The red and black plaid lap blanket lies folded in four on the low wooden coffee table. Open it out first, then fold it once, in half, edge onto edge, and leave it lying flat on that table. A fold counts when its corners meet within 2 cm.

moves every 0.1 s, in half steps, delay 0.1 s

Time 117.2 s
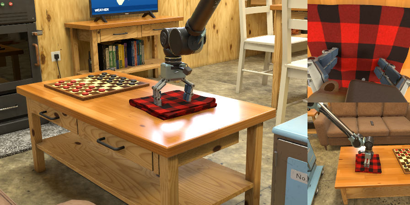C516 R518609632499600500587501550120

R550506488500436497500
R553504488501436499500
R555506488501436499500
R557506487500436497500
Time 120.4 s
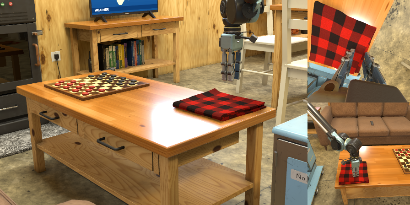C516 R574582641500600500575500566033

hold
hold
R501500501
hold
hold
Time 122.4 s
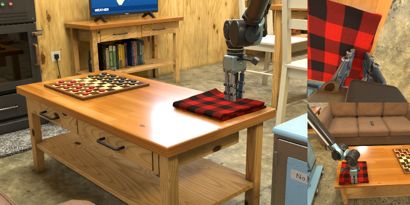C516 R576603638500600500575500566033

R501500501500500500490
R501500501500500500490
R501504501500500500490
R501506501500500500490
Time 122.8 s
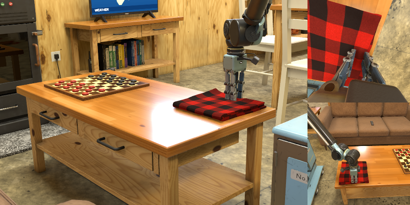C516 R576603638500600500575500566022

R501506501500500500490
R501504501500500500493
R501504501500500500493
hold
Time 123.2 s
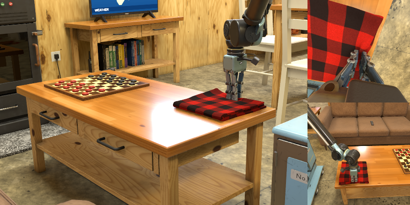C516 R576603638500600500575500566008

hold
hold
R490470493
R479436481
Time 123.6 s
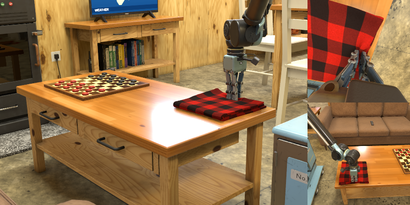C516 R576603638500600500575500566008

R472412474
R473418478
R482446487
R494478494
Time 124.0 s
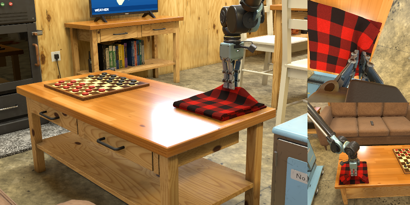C516 R570588634500600500575500566008

hold
R501500501
hold
hold
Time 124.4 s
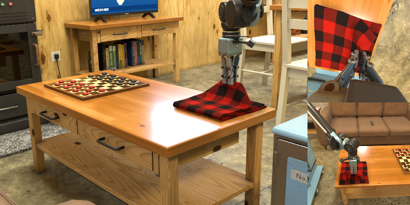C516 R570587633500600500575500566008

hold
hold
hold
R483462486
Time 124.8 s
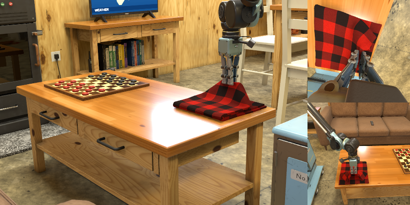C516 R570587633500600500575500566008

R465426470
R448408455503500497500
R443420452506500492500
R436430445509500489500
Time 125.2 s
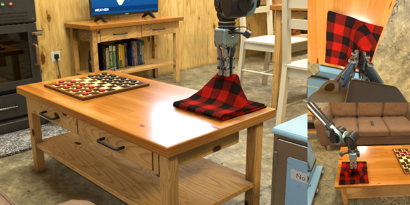C516 R561571626502600502575497566008

R432440441510500487500
R427450437512500486500
R422458434512500486500
R419470431512500486500
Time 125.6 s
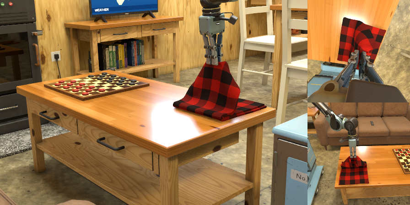C516 R547561613512599510575485565008

R419482431510498487500
R416492431510498487500
R416500431510500487500
R416510431510500487500
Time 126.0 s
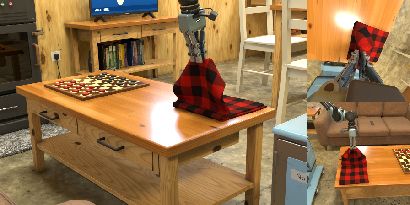C516 R530558599521596518572473564008

R419520431510500487500
R420532432510500487500
R422540434510500487500
R425550437510500487500
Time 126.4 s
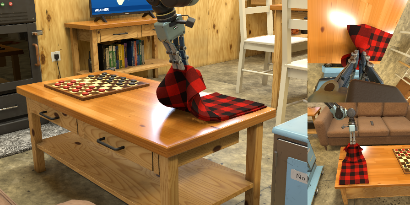C516 R516563587528593525570463561008

R430556440510500487500
R434564444510500487500
R439572448509500489500
R443580452
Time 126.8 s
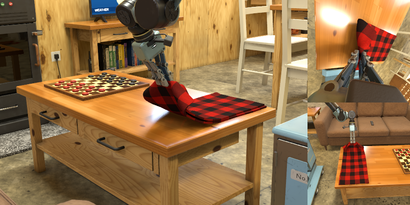C516 R503575574536588532566452558009

R451584458
R461584465
R469584474
R478580480
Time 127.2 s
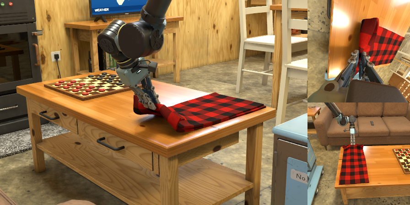C516 R493592566538586533565450557009

R480574486
R489548491
hold
hold
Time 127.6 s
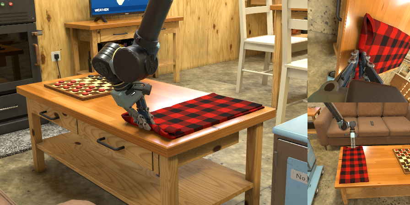C516 R490604563538586533565450557009

R500498500
hold
hold
hold
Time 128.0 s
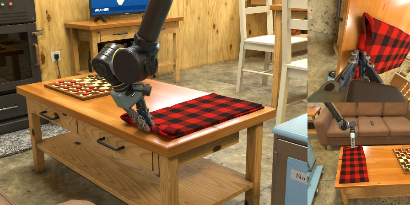C516 R490604563538587533565450557009

R500494500500500500506
R500488500500500500521
R499484499
R497478497
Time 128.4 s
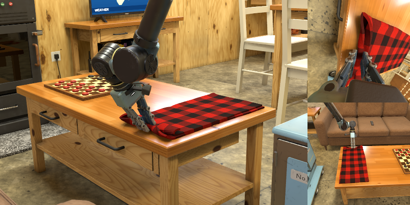C516 R490603563538587533565450557030

R485454487
R478430477499500501500
R488430476491500511500
R509446486483500520500
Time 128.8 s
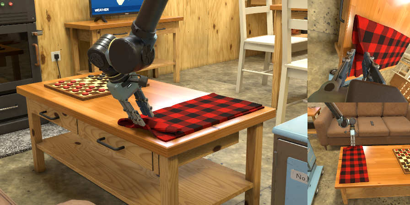C516 R487592559536588531566453558030

R527462493477500528500
R534468498475500529500
R537468498474500531500
R537468498474500531500
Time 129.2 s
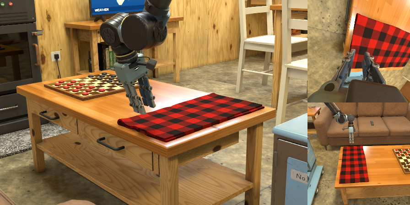C516 R492585558518597516573476564030

R537468498474500531500
R534472498477500528500
R523482500484500518500
R511492500
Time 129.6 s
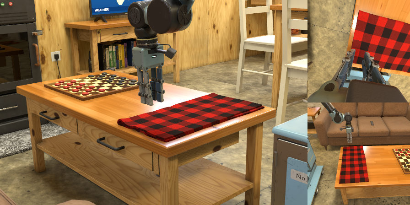C516 R498580557501600502575498566030

hold
hold
hold
R504510493500486500500
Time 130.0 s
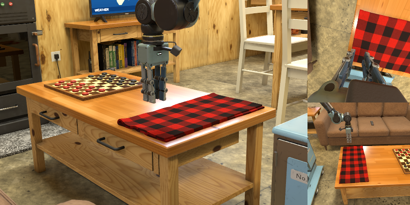C516 R499579557500600500575500566030

R510522485500472500500
R513530482500464500500
R513528482500464500500
R513528482500464500500
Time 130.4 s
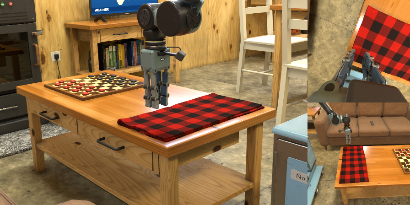C516 R501585554500600500557500582030

R513528482500462500500
R513528482500462500500
R513528482500464500500
R513528482500464500500
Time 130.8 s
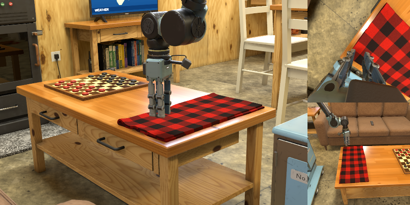C516 R503591550500600501534499594030

R513530482499464499500
R513530482499464499500
R512532483500466500497
R509542489499476501500
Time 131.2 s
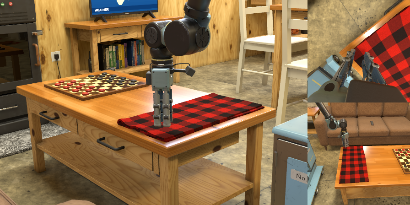C516 R506598546500600501510499600027

R504552496499488501500
R503546500
R501530499
R500514500
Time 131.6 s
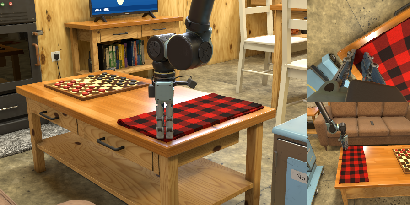C516 R506605546499600500507500600027

hold
R501510501499500499500
hold
hold
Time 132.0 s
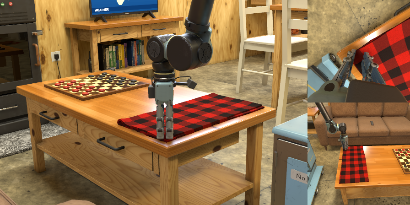C516 R506605546500600500507500600027

R500502500
R500496500500500500490
R501498501500500500490
R501500501500500500490
